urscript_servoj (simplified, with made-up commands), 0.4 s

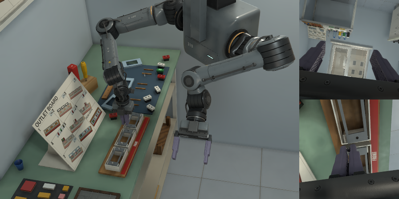R joints 73 41 -100 106 -73 -18 114, 406 -196 90, 0 0 -100, -63 77 0, 8. L joints 142 47 -147 129 -81 -39 -155, 512 431 420, 66 56 -50, -64 77 0, 94. Torso joints 605. Base. Camera 1098 1145 1403, -42 -66 -62, -81 58 -7
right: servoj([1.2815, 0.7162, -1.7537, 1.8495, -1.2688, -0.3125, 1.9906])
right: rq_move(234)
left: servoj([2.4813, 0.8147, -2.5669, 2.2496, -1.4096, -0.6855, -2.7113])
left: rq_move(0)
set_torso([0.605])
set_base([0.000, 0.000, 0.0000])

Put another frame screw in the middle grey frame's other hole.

right: servoj([1.3118, 0.6164, -1.8173, 1.7815, -1.2248, -0.2903, 2.0338])
right: rq_move(255)
left: servoj([2.4830, 0.8170, -2.5667, 2.2502, -1.4081, -0.6857, -2.7146])
set_base([0.000, 0.000, -0.0001])
